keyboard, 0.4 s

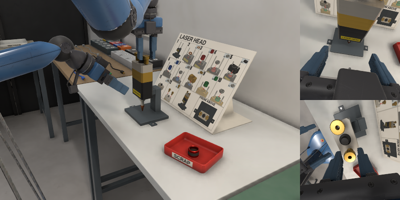R -12 211 849, 0 100 0, 94 0 34, 34. L -110 310 829, 67 64 38, 49 0 -87, 94. Base. Camera 453, 0 40 91, 100 0 0

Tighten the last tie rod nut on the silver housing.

R> f1 q51
